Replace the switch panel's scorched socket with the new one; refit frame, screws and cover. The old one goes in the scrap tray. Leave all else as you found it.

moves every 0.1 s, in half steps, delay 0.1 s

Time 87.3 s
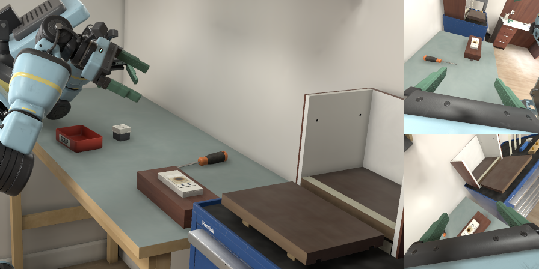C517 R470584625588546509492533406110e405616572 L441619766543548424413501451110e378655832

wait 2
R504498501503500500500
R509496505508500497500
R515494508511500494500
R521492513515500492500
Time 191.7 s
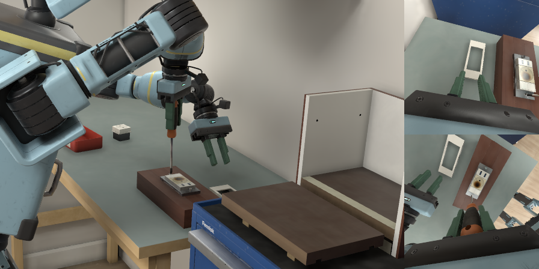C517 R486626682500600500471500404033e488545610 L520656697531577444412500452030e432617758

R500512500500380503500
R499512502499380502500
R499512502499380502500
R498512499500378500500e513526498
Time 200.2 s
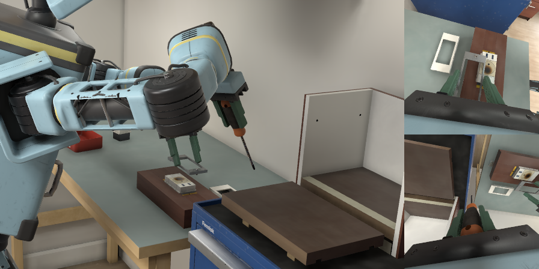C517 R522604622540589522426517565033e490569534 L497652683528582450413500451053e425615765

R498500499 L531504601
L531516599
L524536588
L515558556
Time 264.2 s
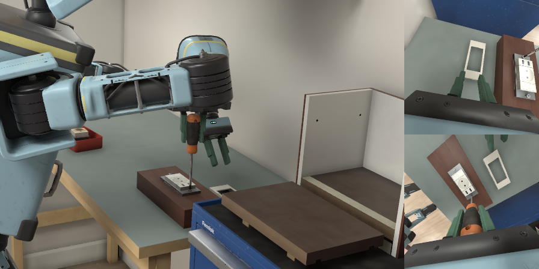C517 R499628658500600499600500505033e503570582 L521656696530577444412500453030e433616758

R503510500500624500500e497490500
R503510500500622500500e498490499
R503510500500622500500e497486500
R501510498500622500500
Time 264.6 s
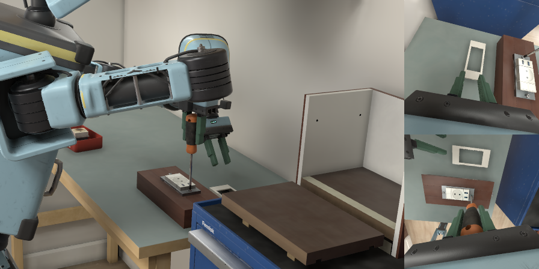C517 R499628658500600499574500433033e503567582 L521656696531577444412500452030e433615758

R501510498501624498500
R501510498501624498500
R501510498500622500500
R501510498500608500500
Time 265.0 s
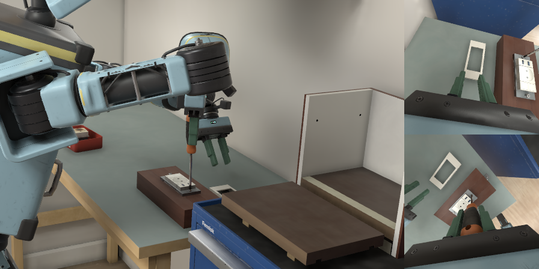C517 R499628657499600500482500402033e502563581 L521656696531577444412500452030e433615758

R498510499500588500500
R498510499498556499500e496486502
R500510500
R500510500500506500500
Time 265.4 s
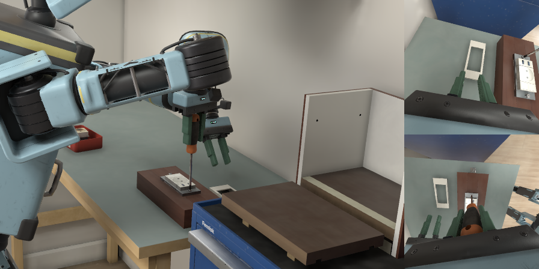C517 R499628657499600500428500431033e501560581 L521656696531577444412500452030e433615758

R501510498
R501510498500500500500
R503504500500476500500
R502496501500444500500
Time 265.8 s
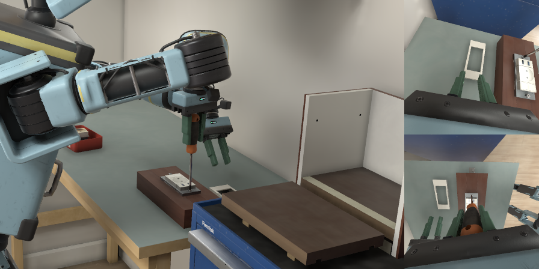C517 R499628657499600501427500432033e501560581 L521656696531577444412500453030e433616758

R502494501500414500500
R502496501500394500500
R499500502500384500500
R500500503500380500500e503512503
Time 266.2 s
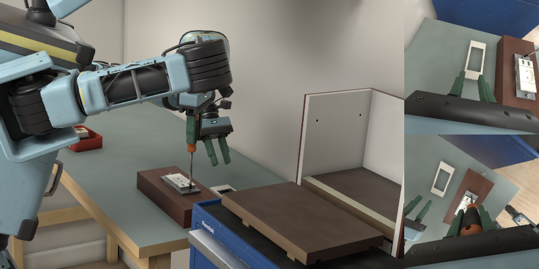C517 R499627657499600500477500403033e502563581 L521656696531577444412500452030e433615758

R499500502500380500500
R499500502500380500500
R499502502500380500500
R499500502500380500500
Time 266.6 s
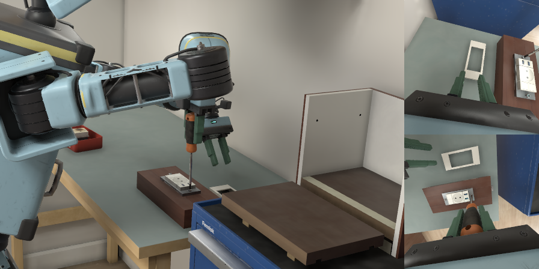C517 R499627658500600499562500421033e503566581 L521656696531577444412500452030e433615758

R497500500500380500500
R497500500500380500500e502508501
R497500500500382500500
R497500500500382500500
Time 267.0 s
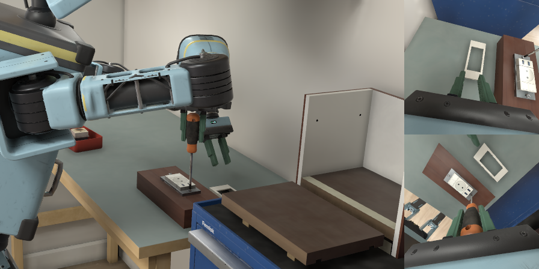C517 R499627658500600499599500488033e503570582 L521656696531577444412500452030e433615758

R498500499499380502500
R500500497499380502500
R500500497500380500500e501506496
R498502499500380500500
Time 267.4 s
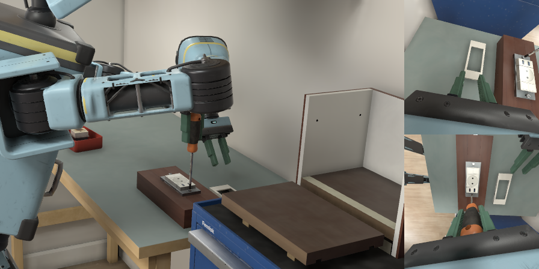C517 R499627658501600499563500578033e504573581 L521656696531577444412500452030e433615758

R501500498500382500500
R501500498499384502500
R500500497500386500500
R500500497500386500500e501506496
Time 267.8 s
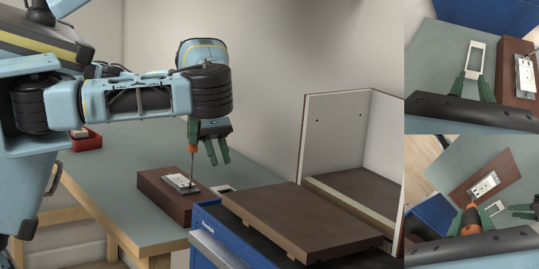C517 R499627658501600500480500598033e504575581 L521656696531577444412500452030e433615758

R501504498500396500500
R503512500500412500500
R501512498500440500500
R501510498
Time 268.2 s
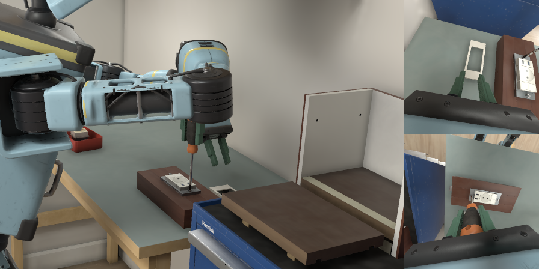C517 R499628657501600501418500557033e505577580 L521656696531577444412500452030e433616758

R500510500497494500500
hold
hold
R500510497500534500500
